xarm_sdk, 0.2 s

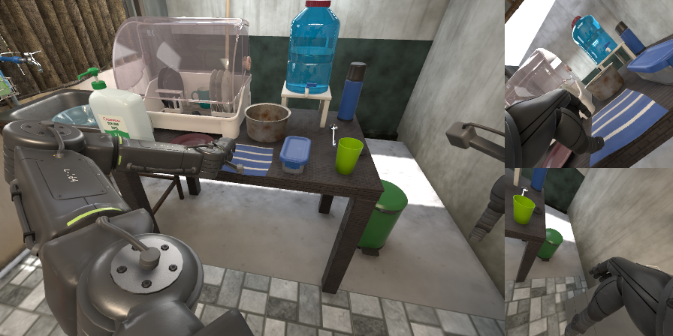R 499 70 254, 0 0 -100, 100 0 0, 81, tips 13 -10 103, 18 89 104, 3 90 105, -11 90 102, -24 88 86. L 398 638 78, 36 37 -86, -60 -61 -52, 24, tips 13 -14 104, 13 -64 105, 5 -37 62, -8 -34 56, -18 -33 50. Camera 101 75 504, 45 67 -60, 83 -56 0
right.set_servo_cartesian([499.1, 69.7, 253.6, -179.9, 0.1, 90.0])
right.set_gripper_position(850)
right.move_thumb(12.5, -10.3, 103.3)
right.move_index(17.8, 89.0, 104.3)
right.move_middle(3.3, 89.6, 105.3)
right.move_ring(-10.6, 89.9, 102.2)
right.move_little(-23.7, 87.8, 85.8)
left.set_servo_cartesian([397.8, 638.2, 77.8, -148.9, 0.1, -44.7])
left.set_gripper_position(249)
left.move_thumb(12.9, -14.1, 104.3)
left.move_index(13.0, -64.2, 105.0)
left.move_middle(5.1, -36.5, 62.2)
left.move_ring(-8.4, -33.7, 55.6)
left.move_little(-18.0, -33.2, 50.2)

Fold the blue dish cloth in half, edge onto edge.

right.set_servo_cartesian([499.0, 69.8, 253.5, -179.9, 0.1, 90.0])
left.set_servo_cartesian([394.8, 636.4, 45.9, -139.8, 0.3, -44.7])
left.set_gripper_position(266)
left.move_thumb(13.0, -13.0, 104.4)
left.move_index(13.0, -65.3, 105.1)
left.move_middle(5.1, -36.6, 62.6)
left.move_ring(-8.5, -33.2, 55.5)
left.move_little(-17.6, -33.4, 50.0)
